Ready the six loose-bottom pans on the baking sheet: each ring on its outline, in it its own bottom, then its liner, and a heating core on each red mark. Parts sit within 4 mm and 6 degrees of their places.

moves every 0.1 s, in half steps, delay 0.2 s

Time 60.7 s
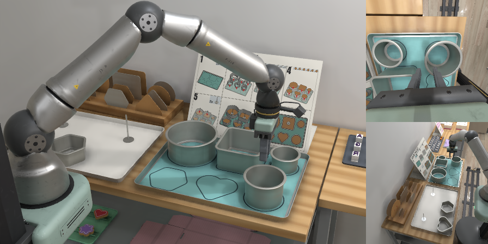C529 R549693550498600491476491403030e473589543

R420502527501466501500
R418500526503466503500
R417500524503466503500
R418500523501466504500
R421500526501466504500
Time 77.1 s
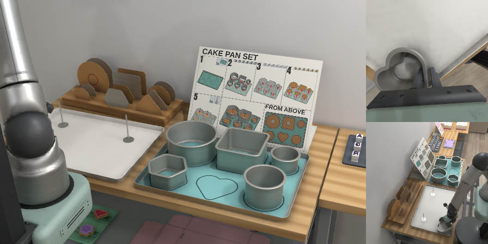C529 R370720601498600505543505410018e384577567

R499500501500500500482
hold
R500500500
hold
hold
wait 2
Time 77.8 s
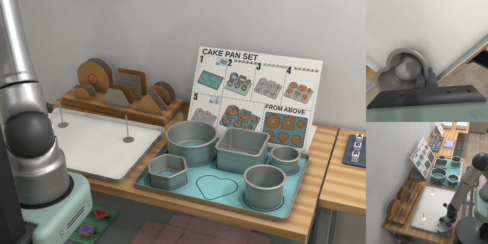C529 R370721601498600505542505410007e384577567

hold
R500486500
R500470500
R500448500
R500432500
R503416500
R508412497
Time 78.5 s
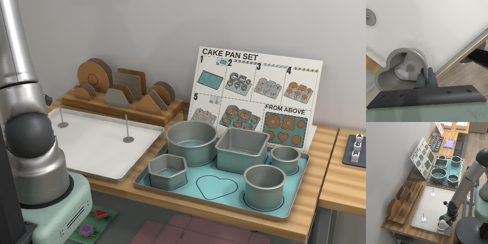C529 R370707601498600505543505410007e387570559

R530428487
R555452476
R578476467
R590492463
R592500464
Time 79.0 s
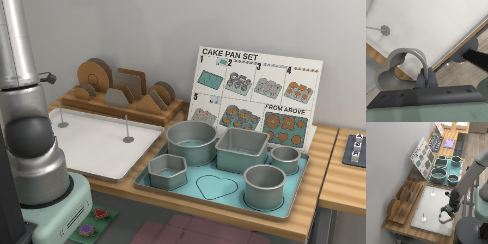C529 R384693595498600505543505410007e397560542

R589502464
R588504466
R588504468500498497500
R589502467
R590500466500500500500
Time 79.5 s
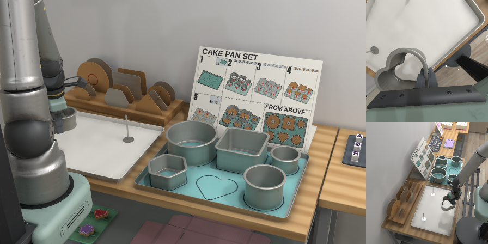C529 R409694586499600505543505410007e407557536

R590502466
R569502476
R531502489499500499500
hold
hold
